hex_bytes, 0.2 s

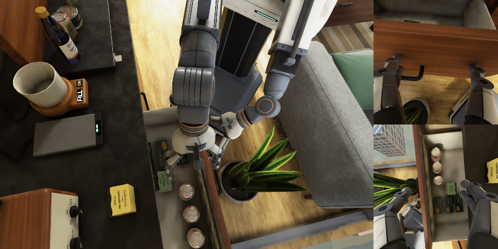R 40 523 101, 6 92 -39, -99 0 -16, 97, tips 0 -58 146, 12 57 147, -12 57 147. L 97 712 247, -73 65 -20, -26 1 97, 126, tips 0 76 145, 12 -74 147, -12 -74 147. Camera 1416, 4 92 39, 100 -4 0

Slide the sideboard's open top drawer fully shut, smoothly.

7FE80780080080080039380080080080080080080080080093181B965800800800000800800800800800800800800800
